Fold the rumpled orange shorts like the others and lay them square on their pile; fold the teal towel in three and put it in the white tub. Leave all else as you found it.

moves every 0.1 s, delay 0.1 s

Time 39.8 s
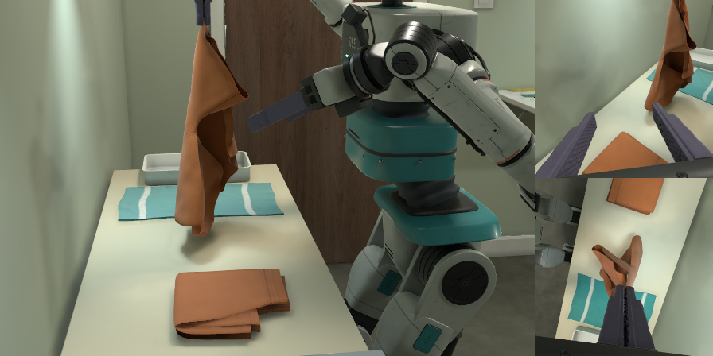C518 R465529595499600500404499472002e500491654 L497559518430547554561500579081e601576485

R502503502500488500500
R502504503500488500500
R501504503500489500500
R501504502501489499500
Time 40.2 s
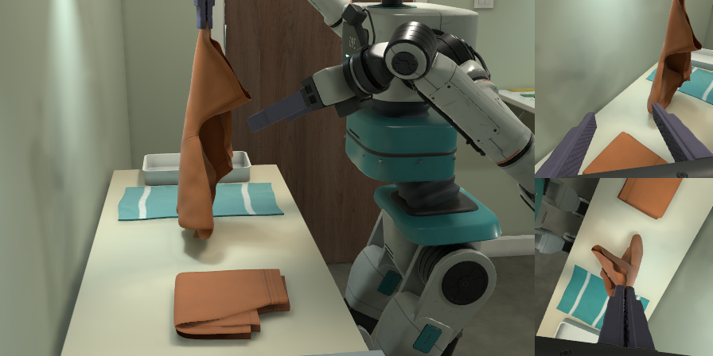C518 R466530596499600500411499455002e499492657 L497559518430547554561500579081e601576485

R501504502501490499500
R501504502500492500500
R500503502500493500500e502498506
R500502501500494500500
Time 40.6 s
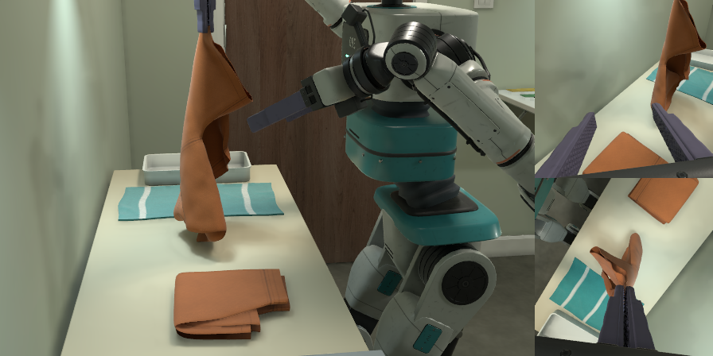C518 R466532597500600500417500444002e498492658 L497559518430547554561500579081e601576485

R501501500500495500500
R501501501500497500500e503496503
hold
hold
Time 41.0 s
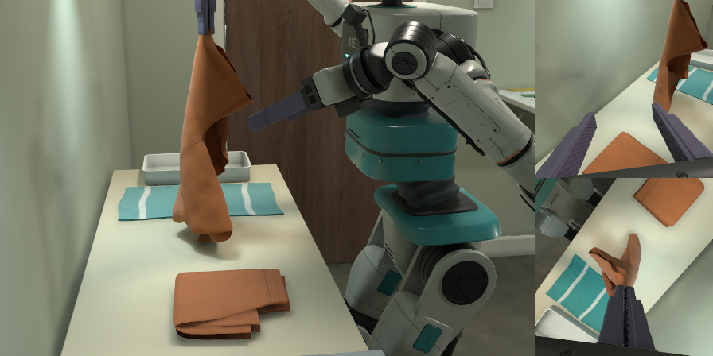C518 R466533597500600500420500440002e499491659 L497559518430547554561500579081e601576485

R500499500500499500500
hold
hold
hold
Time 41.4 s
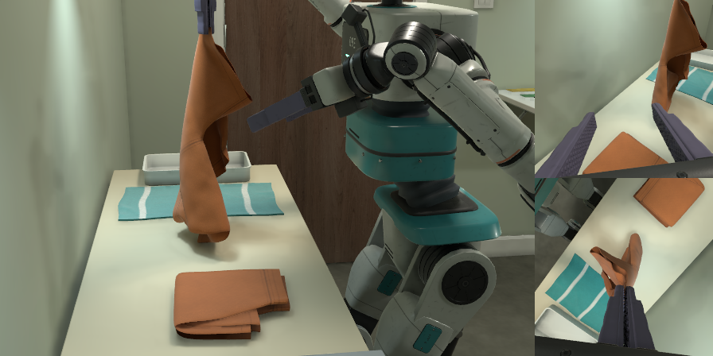C518 R466533597500600500421500439002e499491659 L497559518430547554561500579081e601576485

hold
hold
hold
hold
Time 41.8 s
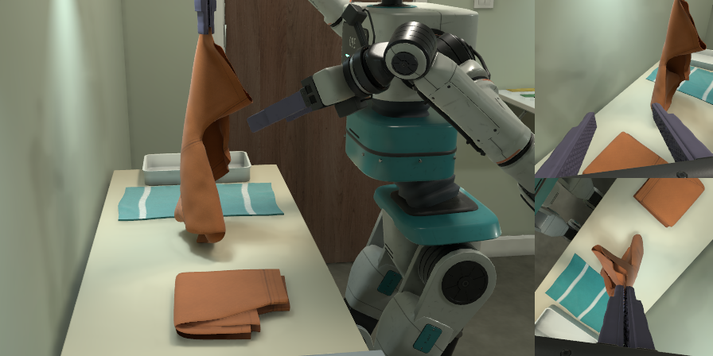C518 R466533597500600500421500439002e499491659 L497559518430547554561500579081e601576485

hold
hold
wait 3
R500500500 L499503505501503501497
L498506510502506501500
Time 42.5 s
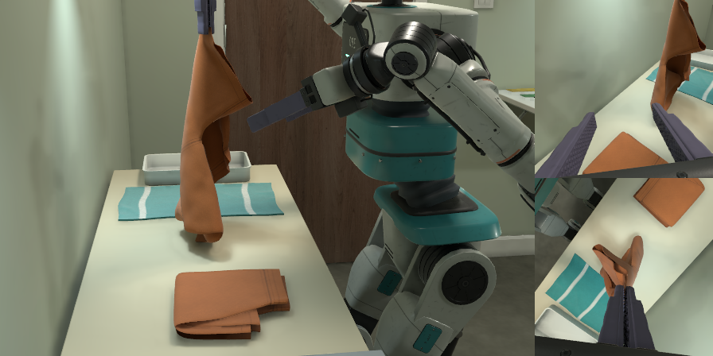C518 R466533597500600500421500439002e499491659 L497559519431547555563500578081e601576485

L497510515502509502500
L496513519502512502500
L496515524503514502493e497492494
L495516527504515502488e498484491
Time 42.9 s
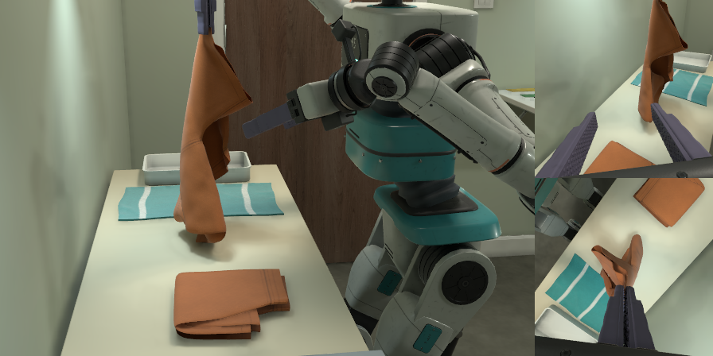C518 R466533597500600500421500439002e499491659 L495565527441543568575499566071e600575483

L494517530504516503500e494476487
L493518531504516503495e489470484
L493519534504515502500e481463482
L492519537503515503495e471456481
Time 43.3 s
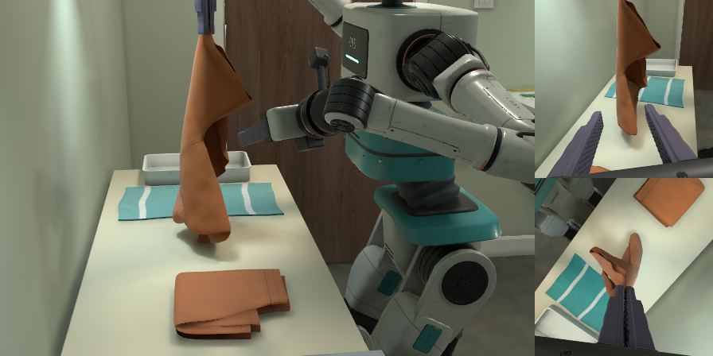C518 R466533597500600500421500439002e499491659 L492574543461535585591499542056e594561476

L491520539503513503500e461452483
L490520539503511502495
Re500501500 L490519539502508501500e452462494
L490518540501505501496e454478498
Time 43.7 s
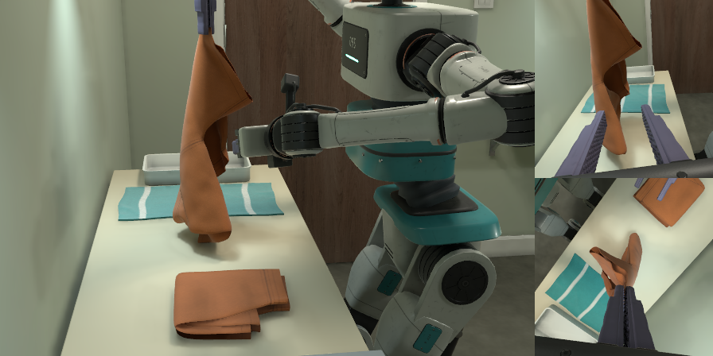C518 R466533597500600500421500439002e499491659 L488581558473531591596500529051e575541471

L490518544e456492501
L489515543500501501496e461500503
L489513541
L489512541500499500496
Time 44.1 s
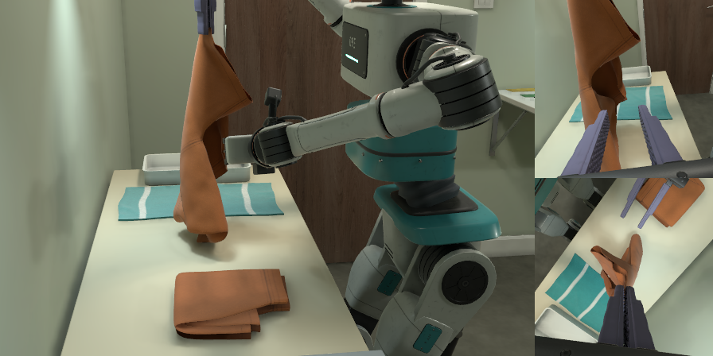C518 R466533597500600501421500439002e499491659 L484589577475531592597500526043e556539473

L490511538
L491509534
L492505527
L494503519
